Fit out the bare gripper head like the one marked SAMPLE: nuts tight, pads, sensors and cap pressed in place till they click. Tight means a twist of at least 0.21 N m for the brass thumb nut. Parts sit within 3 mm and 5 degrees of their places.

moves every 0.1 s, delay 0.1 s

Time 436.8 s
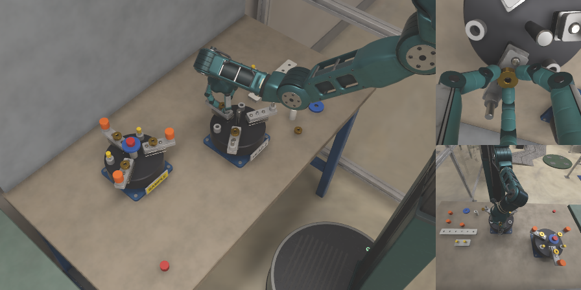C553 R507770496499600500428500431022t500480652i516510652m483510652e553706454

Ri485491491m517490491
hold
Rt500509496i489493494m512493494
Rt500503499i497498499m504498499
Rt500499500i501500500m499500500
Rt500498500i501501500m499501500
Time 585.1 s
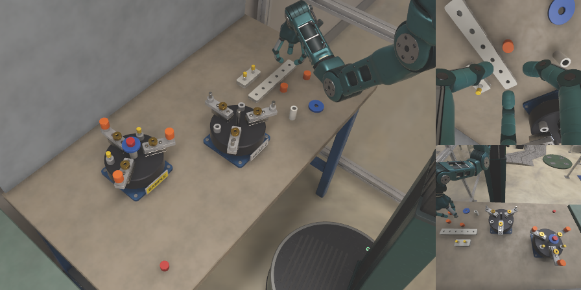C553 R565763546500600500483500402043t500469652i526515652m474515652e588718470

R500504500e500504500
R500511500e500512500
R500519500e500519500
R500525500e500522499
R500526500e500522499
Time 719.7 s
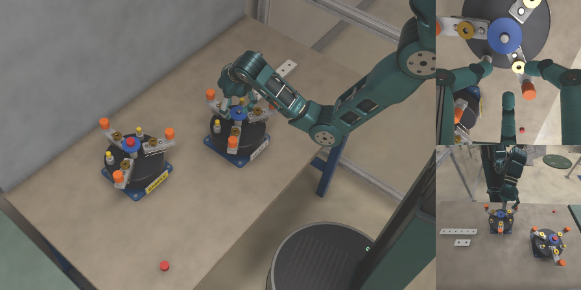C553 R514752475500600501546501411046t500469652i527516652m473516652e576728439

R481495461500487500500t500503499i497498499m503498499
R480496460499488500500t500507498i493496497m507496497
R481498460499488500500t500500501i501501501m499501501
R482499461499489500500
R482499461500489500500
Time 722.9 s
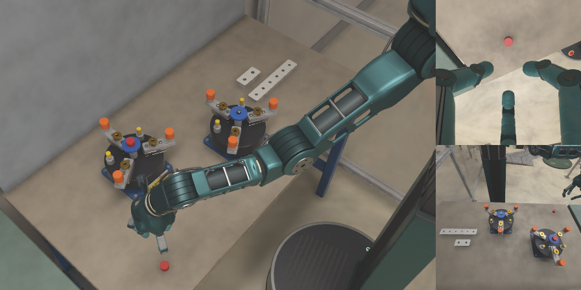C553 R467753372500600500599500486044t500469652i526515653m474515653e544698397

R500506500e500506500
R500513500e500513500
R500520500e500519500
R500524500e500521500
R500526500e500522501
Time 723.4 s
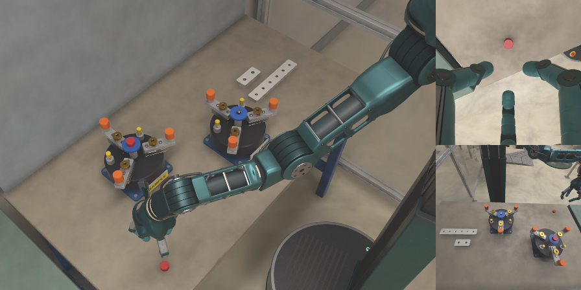C553 R467760372500600500599500486044t500469652i526515653m474515653e544703397

R500523500e500522501
R500522500e500522501
R500521500e500522501
R500522500e500522501
R500522500e500522501
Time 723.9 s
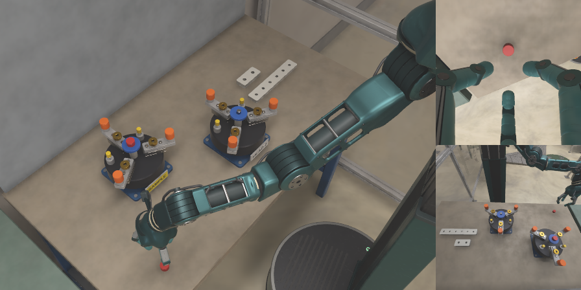C553 R467772372500600500599500486044t500469652i526515653m474515653e544714397

R500521500e500522501
R500521500e500522501
R500522500e500522501
R500522500e500522500
R500520500e500522501
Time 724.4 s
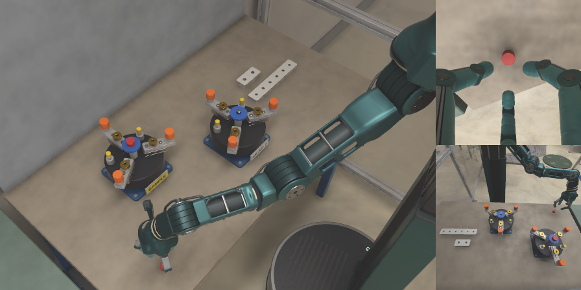C553 R467784372500600500599500486044t500469652i526515653m474515653e544726397

R500515500e500522500
R500509500
hold
hold
hold
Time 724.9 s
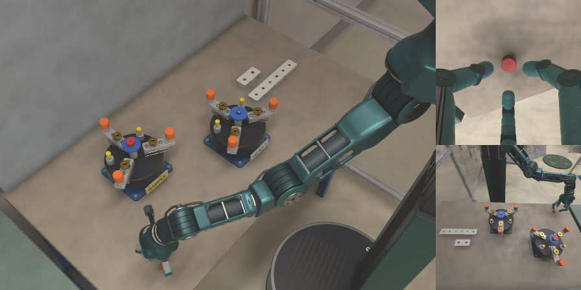C553 R467789372500600500599500486044t500469652i526515653m474515653e544734397

hold
R501504501
R501508501
R501513500
R501515500
R501516500
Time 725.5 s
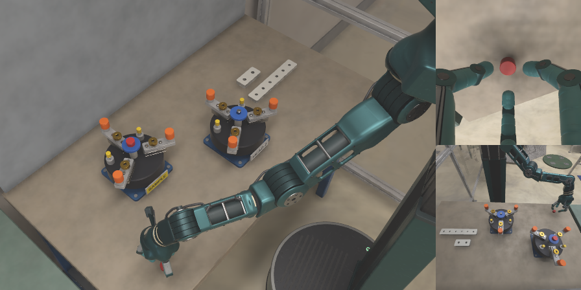C553 R467792372500600500599500486044t500469652i526515653m474515653e544734397

R500515500
R499512500
R500509500
R500505500
hold
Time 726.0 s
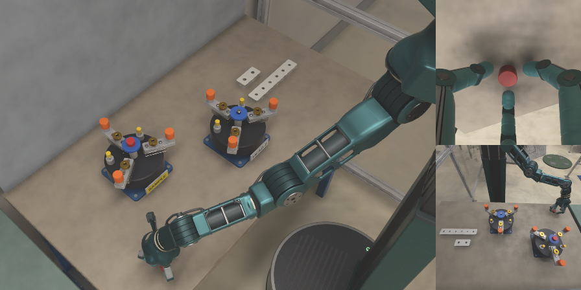C553 R467799372500600500599500486044t500469652i526515653m474515653e544733397

hold
hold
Rt500505500i495497500m504497500
hold
Rt500505500i495497500m505497500
Rt500505500i495497500m505497500
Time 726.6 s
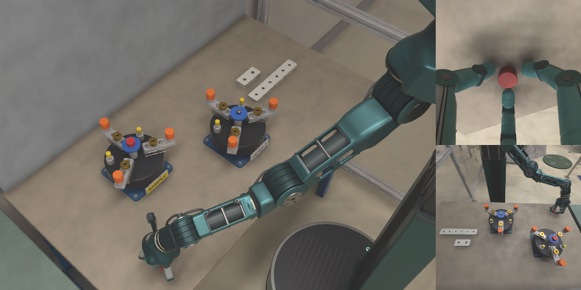C553 R467800372500600500599500486037t500473652i523513653m476514653e544733397

Rt500505500i495497500m505497500
Rt500505500i495497500m505497500
Rt500505500i495497500m505497500
Rt500505500i495497500m505497500
Rt500506498i491495496m508495496
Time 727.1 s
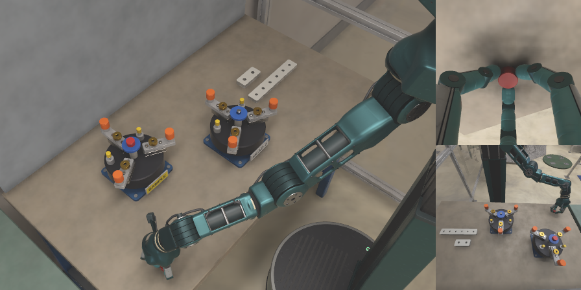C553 R467800372500600500599500486024t500480653i517510653m483510653e544733397

Rt500517491i477487485m522487486
Rt500527483i466481472m533481473
Rt500529481i465480470m535480471
Rt500528482
hold
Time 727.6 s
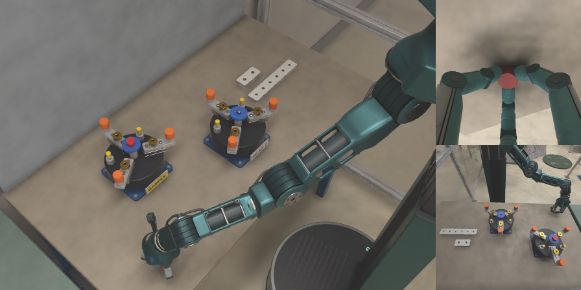C553 R467800372500600500599500486019t500482652i515509652m485509652e544733397

Rt500527483i466480472
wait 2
R500498500
R500493500e500496501
R500487500e500489501
R500480500e500483501
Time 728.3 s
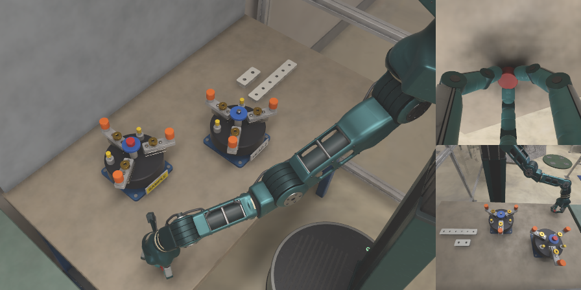C553 R467799372500600500599500486019t500482651i515509652m485509652e544733397

R501474500e501481501
R501474500e501479501
R500477500e500478501
R500481501e499479500
R500481501e500480501
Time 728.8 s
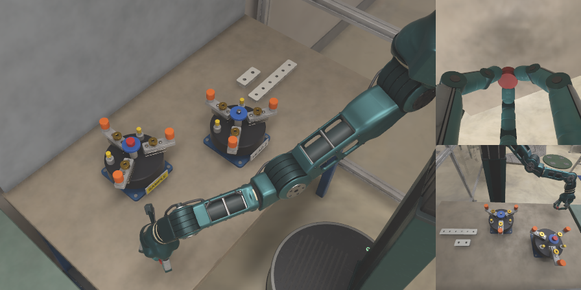C553 R467786372500600500599500486019t500482651i515509652m485509652e544723397

R500480500e500479500
R500478500e500479500
R500478500e500479500
R500479500e500479500
R500480500e500479500
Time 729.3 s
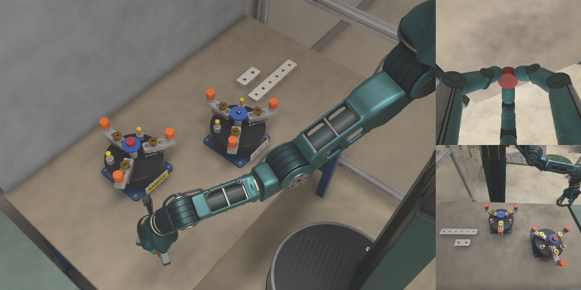C553 R467775372500600500599500486019t500482651i515509652m485509652e544712397

R500480500e500479500
R500483500e500479500
R500488500e499480500
hold
hold
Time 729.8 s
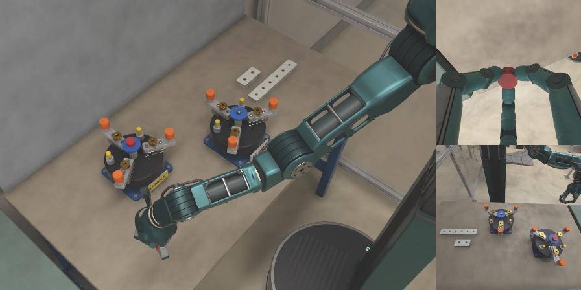C553 R467766372500600500599500486019t500482651i515509652m485509652e544701397

R500500500
hold
hold
R502498503500501500500
R504497506
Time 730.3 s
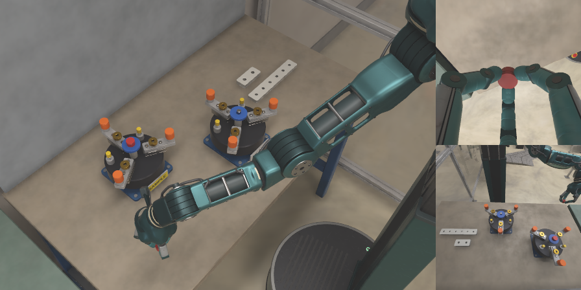C553 R467766372500600500599500486019t500482651i515509652m485509652e544700397

R506497511500503500500
R507496515500504500500
R510494520500505500500
R512493525500506500500
R516491532500508499500
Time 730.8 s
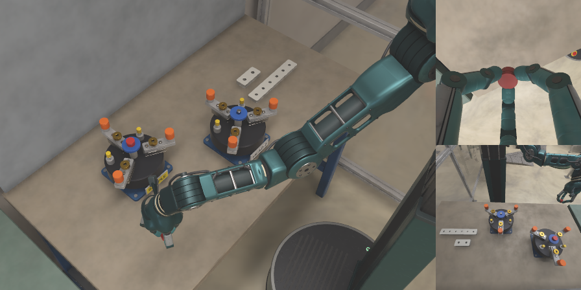C553 R471764379499600500598501479019t500482651i515509652m485509652e548708401

R517488537500510499500
R518487539500510500500
R518488539500510500500
R519489539500510499500
R518489538500510499500
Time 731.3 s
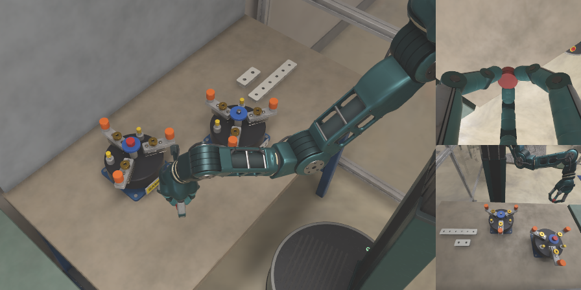C553 R480758399499600499593501463019t500482651i515509652m485509652e557718411

R519489539501510499500
R519490540501510499500
R519492540500510499500
R518493540500510499500
R518494541500511499500
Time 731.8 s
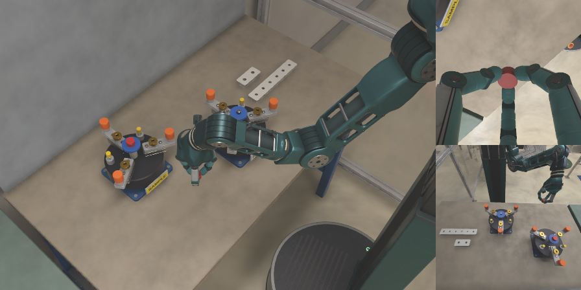C553 R490753420500600499584500446018t500482651i515509652m485509652e563724419

R518494541501511500500
R518496540501511500500
R518498539500510499500
R517499539500510499500
R517500538500511499500
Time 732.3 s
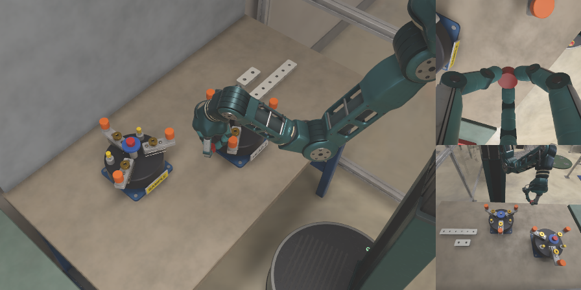C553 R499750441500600499572500431018t500482651i515509652m485509652e568728427

R518501538501511500500
R519501539501511500500
R519501540500511500500
R518501541500511499500
R518501541500511499500
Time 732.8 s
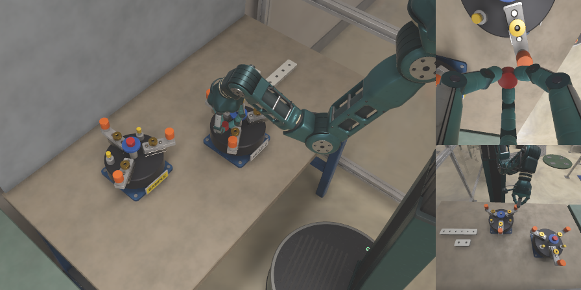C553 R509751462500600499557499418018t500482651i515509652m485509652e573729435

R518501540501510500500
R516500535501509500500
R513500529501508500500
R510499522500507500500
R508499517500505500500
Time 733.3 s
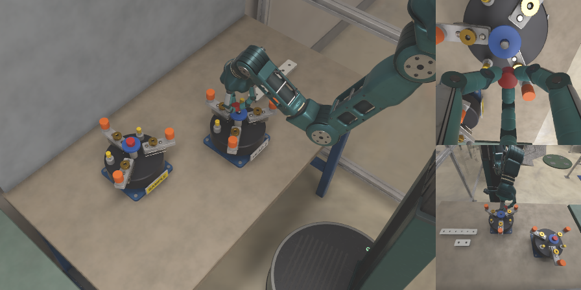C553 R517751480500600499542499409018t500482651i515509652m485509652e575730441

R506499513500503499500
R504500510501502499500
R502501505
hold
hold
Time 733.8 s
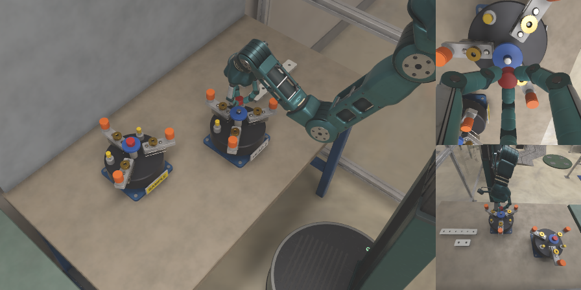C553 R519751485500600500538499407018t500482651i515509652m485509652e575729444

hold
R500503500500501500500
R500506501
R500510501
R501512501500500501500
R501513501
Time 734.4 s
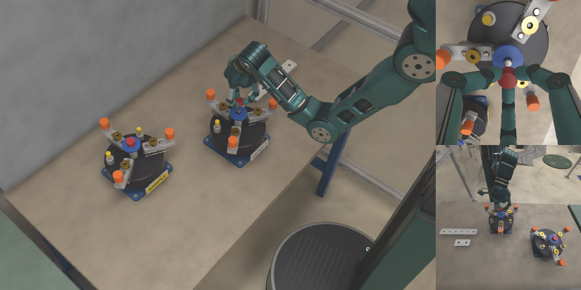C553 R519754486501600500537499407018t500482651i515509652m485509652e576730443

R501513501
R500510501
R500507500
R500504500
hold
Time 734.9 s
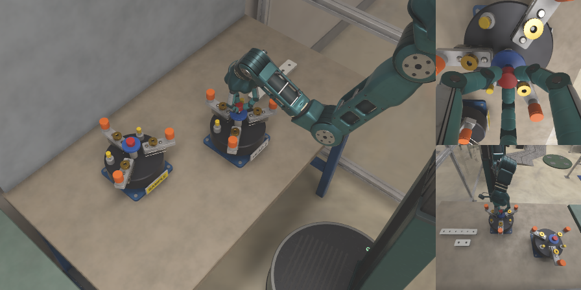C553 R520759486500600500537500407018t500482651i515509652m485509652e579731442

hold
hold
R500501499
hold
R500502499
R500503500
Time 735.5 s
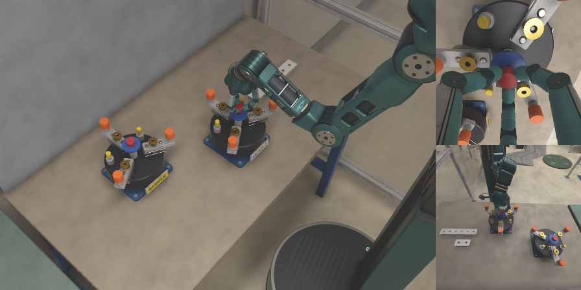C553 R520760486500600500537500407018t500482651i515509652m485509652e579731442

R500504500
R500503500
R500503500
R500503499
R501503499
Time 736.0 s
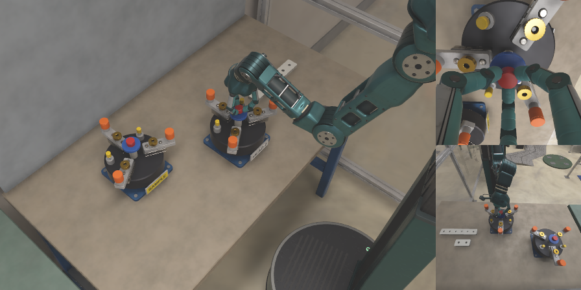C553 R520762486500600500537500407018t500482651i515509652m485509652e580731442

R501503500
R501503500
hold
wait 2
R500501500
R500502500
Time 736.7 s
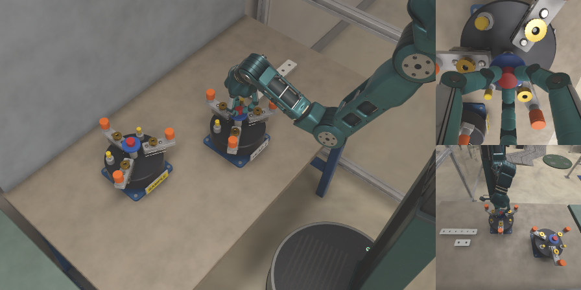C553 R520763486499600500537500407018t500482651i515508652m485509652e580732441

R500503500
R500504500
R500504500
R500505500
R500506500
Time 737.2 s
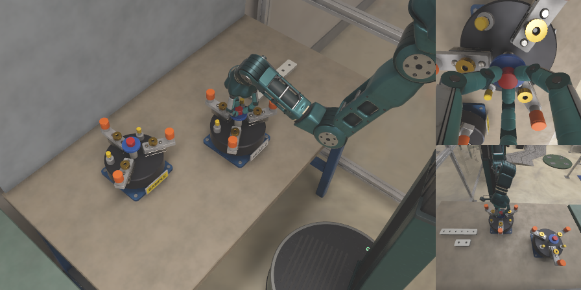C553 R520763486499600500537500407018t500482651i515509652m485509652e581732441

R500507500
R500507500
hold
hold
R500504500
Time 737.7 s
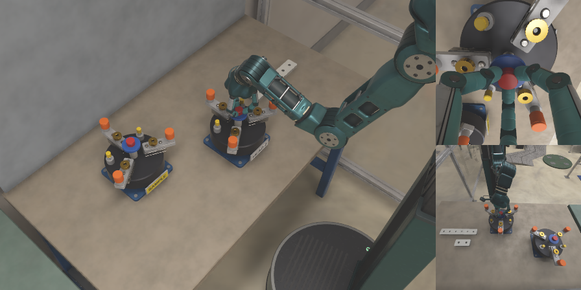C553 R520764486499600500537501407018t500482651i515508652m485509652e581732441

R500502500
R500501500
R500499500
R500498500
R500498500
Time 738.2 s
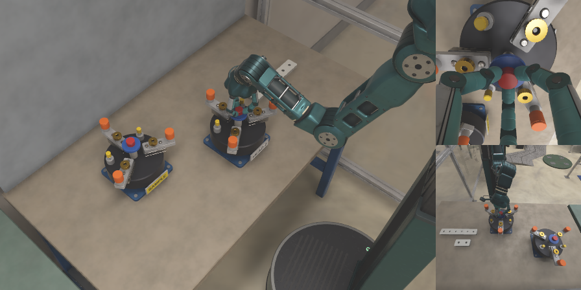C553 R520764486499600500537500407018t500482651i515509652m485509652e581732441

R501498500
Rt500526485i465480471
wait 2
Rt500514493i480489488m519489488
Rt500501500i499500500m501500500
Rt500499500i501500500m499500500
Rt500499500i501501500m499500500
Rt500499499i501501499m499500499
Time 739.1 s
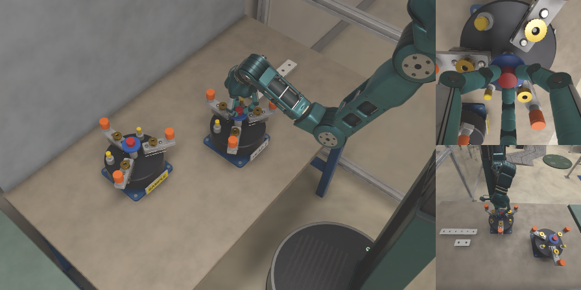C553 R520763486499600500537500407024t500479652i517510653m482510653e581732441

Rt500498499i502501499m499501499
Rt500491500i509505499m492505499
Rt500489501i509505500m491505500
Rt500493501m493504500
Rt500498501m497502501
hold
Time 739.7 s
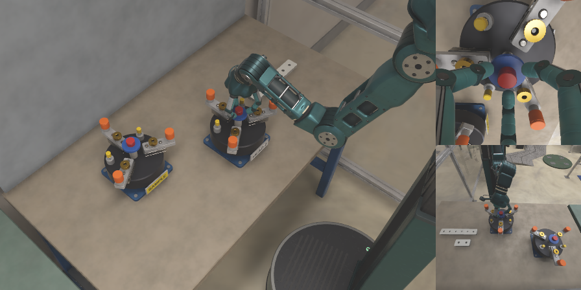C553 R520763486500600500537500407043t500469652i525515652m474515652e581732441

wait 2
R500497500t500497500i503501500m498501500
R500493500t500492500i507504500m493504500
R499489500t500487500i512507500m489507500
R499486500t500484500i515508500m486508500
R499482500t500483500i516509500m484509500
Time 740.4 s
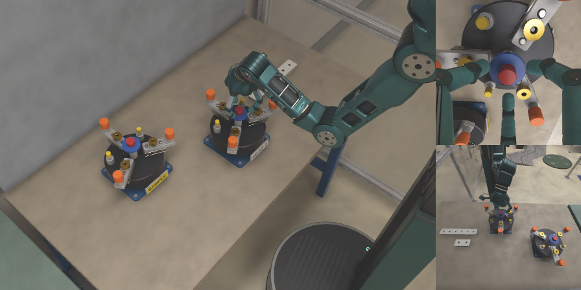C553 R520761486499600500537500407059t500462653i532519652m468519653e580731442

R500477500t500482500i516509500m484509500
R503471503t500485500i513508500m486508500
R506468508500501500500
R510469514500502499500
R513473519500503499500
